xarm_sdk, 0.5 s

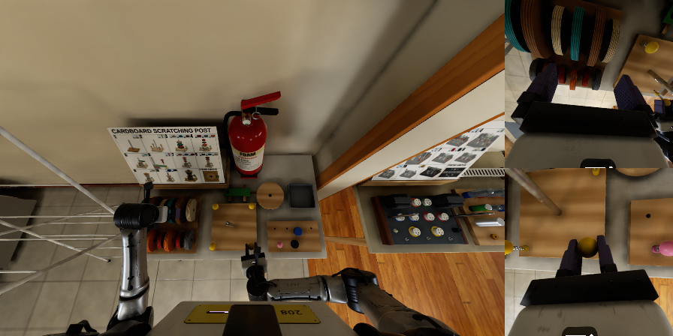R 155 2 65, 71 13 -69, 16 -99 -2, 28. L 288 346 189, 14 1 -99, 1 -100 0, 94. Base. Head 0 69. Camera 216 0 872, 36 0 -93, 0 -100 0
right.set_servo_cartesian([155.1, 2.4, 64.7, -178.5, -46.4, 8.2])
right.set_gripper_position(253)
left.set_servo_cartesian([287.6, 346.5, 189.2, -179.7, -8.0, 0.8])
left.set_gripper_position(850)
base.move(0.0, 0.0, 0.0)
head.move(0.1, 68.8)

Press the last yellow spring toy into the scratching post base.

right.set_servo_cartesian([154.4, 1.9, 62.2, -178.5, -46.3, 8.2])
right.set_gripper_position(3)
left.set_servo_cartesian([287.3, 347.0, 189.2, -179.7, -8.0, 0.8])
